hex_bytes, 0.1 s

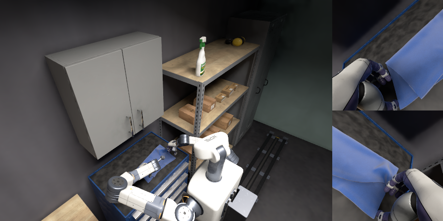R 26 1182 1049, 0 100 0, -75 1 66, 41, tips 15 19 124, 21 74 126, 4 75 126, -12 75 122, -27 77 109. L -164 1182 848, 0 100 0, 75 0 -66, 41, tips 15 -19 124, 21 -75 125, 4 -75 125, -12 -75 122, -27 -77 110. Base. Camera 1252, -1 59 81, 100 2 0

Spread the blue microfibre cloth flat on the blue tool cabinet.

7FE80085980080080092D8008008008008008008008008008008008008008008007FE7F6859800800800914800800800800800800800800800800800800800800800800800800
